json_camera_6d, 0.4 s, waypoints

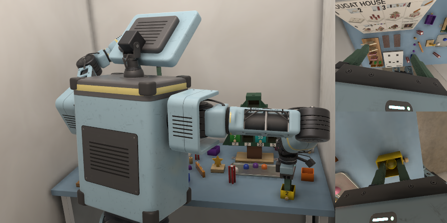R 474 308 1424, 8 96 28, -41 29 -86, 30. L -91 -164 1811, 8 96 28, 83 9 -55, 110. Base. Camera 765, -8 -96 -28
{"right": {"position": [0.474, 0.308, 1.424], "rotation": [0.907, 0.044, -0.418, -0.412, 0.289, -0.864], "gripper": 0.030}, "left": {"position": [-0.091, -0.164, 1.811], "rotation": [0.552, -0.282, 0.785, 0.830, 0.091, -0.551], "gripper": 0.110}, "base": [0.000, 0.000, 0.000]}

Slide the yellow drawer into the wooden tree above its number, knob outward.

{"right": {"position": [0.470, 0.270, 1.411], "rotation": [0.923, 0.019, -0.383, -0.371, 0.297, -0.880], "gripper": 0.030}, "left": {"position": [-0.091, -0.164, 1.812], "rotation": [0.552, -0.282, 0.785, 0.830, 0.091, -0.551], "gripper": 0.110}, "base": [0.000, 0.000, 0.000]}
